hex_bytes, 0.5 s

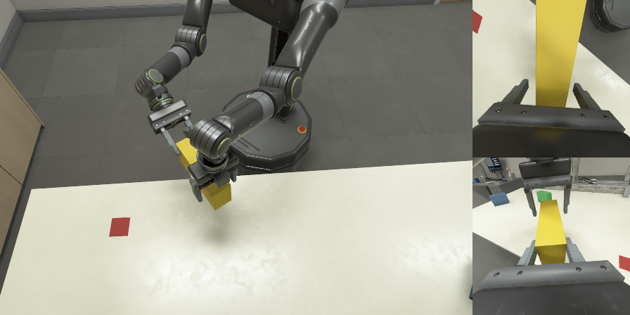R -135 742 518, 52 38 -77, -83 0 -56, 54. L -51 747 394, 0 100 0, 83 0 56, 92. Camera 1666, 0 84 54, 100 0 0

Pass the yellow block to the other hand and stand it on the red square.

8B19D774E6547EE8A699A6B57F145A8008008002A9
